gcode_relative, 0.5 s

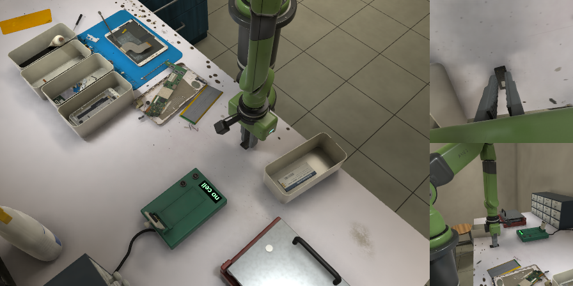R 220 194 753, 0 0 -100, 5 -100 0, 15. Camera 590 506 1533, -33 -40 -85, -75 66 -2

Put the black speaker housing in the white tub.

G91 G1 X-0.5 Y-2.3 Z2.0 A0.0 B0.0 C0.0 S31.8
